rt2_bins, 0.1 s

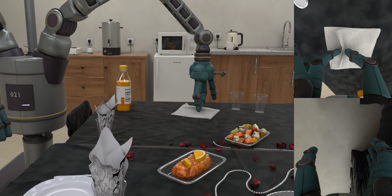R 742 125 49, 0 0 -100, 0 100 0, 202, tips 0 -119 232, 37 116 235, 0 116 235, -37 116 235. L 95 942 -8, 1 -1 -100, 93 -36 2, 15, tips 0 22 232, 37 -164 207, 0 -21 234, -37 -158 212. Camera 1581 775 364, -97 -7 -22, -8 100 0

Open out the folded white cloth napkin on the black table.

0 128 128 128 128 128 128 0 128 128 128 128 128 128 128 128 128 128 128 128 129 128 128 128 128 128 247 128 127 128 128 128 128 128 130 128 128 128 128
